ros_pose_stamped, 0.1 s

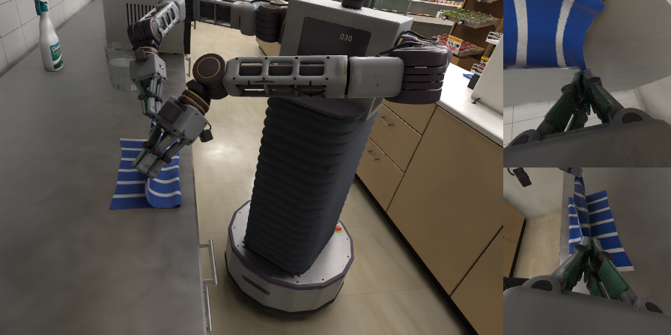R 559 -287 949, 46 59 -66, 42 -80 -42, 2. L 744 -92 953, 73 -8 -67, 12 99 0, 2. Camera 1114 354 1346, -73 -41 -55, -56 82 13
right_pose: {position: {x: 0.5588, y: -0.2869, z: 0.9491}, orientation: {x: -0.901, y: -0.142, z: -0.299, w: 0.281}}
right_gripper: {position: 0.0018}
left_pose: {position: {x: 0.7436, y: -0.0923, z: 0.9531}, orientation: {x: 0.055, y: 0.913, z: -0.022, w: 0.404}}
left_gripper: {position: 0.0018}

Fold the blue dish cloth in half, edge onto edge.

right_pose: {position: {x: 0.5742, y: -0.3070, z: 0.9225}, orientation: {x: -0.910, y: -0.089, z: -0.297, w: 0.276}}
right_gripper: {position: 0.0010}
left_pose: {position: {x: 0.7597, y: -0.1092, z: 0.9270}, orientation: {x: 0.059, y: 0.910, z: -0.024, w: 0.410}}
left_gripper: {position: 0.0005}
